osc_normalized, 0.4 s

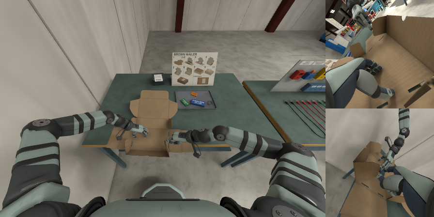R 389 -68 927, 6 20 -98, 31 93 21, 0, tips 28 66 79, 24 92 103, 4 34 54, -8 32 50. L 458 151 874, -5 -1 -100, -13 99 -1, 58, tips 13 -2 104, 18 -73 105, 4 -73 104, -10 -75 102. Base. Head 0 50. Camera 127 -1 1558, 64 0 -77, 0 -100 0

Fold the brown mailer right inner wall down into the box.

[0.152, -0.263, 0.047, 0.128, -0.076, -0.365, 1.00, 0.000, 0.000, 0.000, 0.000, 0.000, 0.000, 0.000, 0.000, 0.000, 0.000, 0.000, 0.000, 0.000, 0.000, 0.000, 0.000, 0.000, 0.000, -0.39, 0.000, 0.000, 0.000, 0.000, 0.000, 0.000, 0.000, 0.000, 0.000, 0.000, 0.000, 0.000, 0.000, 0.000, 0.000, 0.000, 0.000]
